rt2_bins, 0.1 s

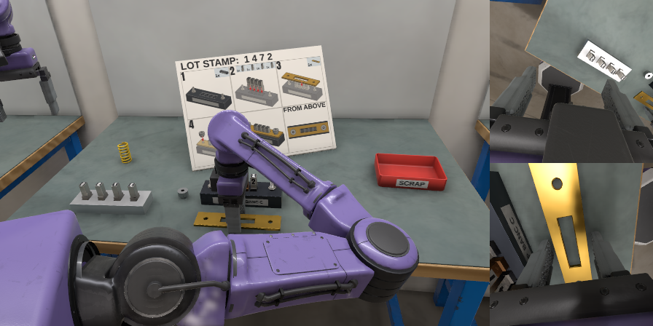R 359 -397 13, 0 0 -100, -92 38 0, 54. L 557 -6 249, 0 0 -100, 0 -100 0, 94. Camera -242 -290 519, 84 -19 -52, -25 -97 -5

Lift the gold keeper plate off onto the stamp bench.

0 129 128 139 125 130 128 101 128 128 128 128 128 128 0
